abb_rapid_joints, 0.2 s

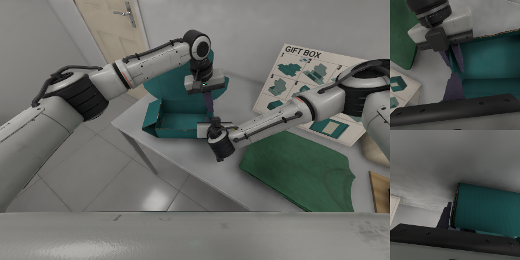R joints 89 19 -125 114 17 -80 121, 531 -69 34, 83 1 -56, -1 100 0, 22. L joints 80 4 -77 66 80 -83 59, 538 -67 93, 6 -25 -97, 2 97 -25, 0. Torso joints 332. Base. Head 0 54. Camera 139 1 491, 59 0 -81, 0 -100 0
T_ROB_R: MoveAbsJ [88.6,18.8,-124.8,114.2,16.8,-80.2,121.4], vmax, fine, tool0;
T_ROB_R: g_MoveTo 21.7;
T_ROB_L: MoveAbsJ [80.4,4.2,-76.8,65.6,80.5,-83.0,58.9], vmax, fine, tool0;
T_ROB_L: g_MoveTo 0.0;
Set_torso [331.7];
Set_base [0.0,0.0,0.0];
Set_head [0.1,54.3];

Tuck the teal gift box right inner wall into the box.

T_ROB_R: MoveAbsJ [87.7,18.8,-125.0,112.0,16.4,-78.4,121.0], vmax, fine, tool0;
T_ROB_R: g_MoveTo 21.6;
T_ROB_L: MoveAbsJ [79.0,3.1,-78.5,63.8,79.4,-82.3,58.4], vmax, fine, tool0;
Set_torso [330.3];
Set_base [0.0,0.1,0.0];
Set_head [-0.1,54.3];
